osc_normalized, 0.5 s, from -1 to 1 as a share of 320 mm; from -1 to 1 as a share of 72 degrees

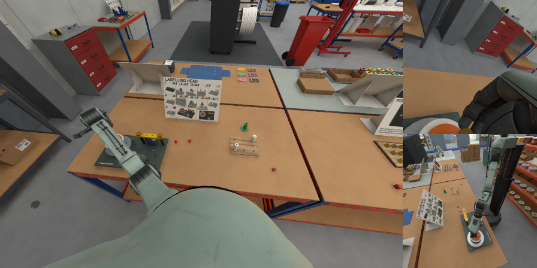R 521 612 143, 3 2 -100, 69 73 3, 21, tips 20 35 149, 31 75 150, 8 76 149, -13 52 67. Base. Head 7 52. Camera 105 9 769, 61 8 -79, 12 -99 0

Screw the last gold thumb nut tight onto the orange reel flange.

[-0.004, 0.000, -0.020, 0.000, 0.000, 0.000, 0.88, 0.000, 0.000, 0.000, 0.000, 0.000, 0.000, 0.000, 0.000, 0.000, 0.000, 0.000, 0.000, 0.000, 0.000, 0.000, 0.000, 0.000]
